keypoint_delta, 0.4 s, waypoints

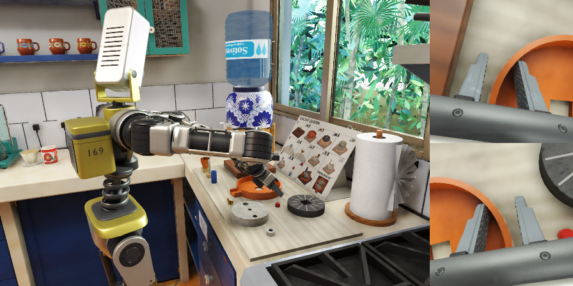R 231 492 1037, 60 77 21, 32 0 -95, 32. L 176 492 1205, 61 77 19, 31 0 -95, 33. Base. Camera 531, -1 27 96, 100 4 0

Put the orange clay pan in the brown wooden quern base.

R468501483498499501499499511 L456502483499500515495500504 B500500500
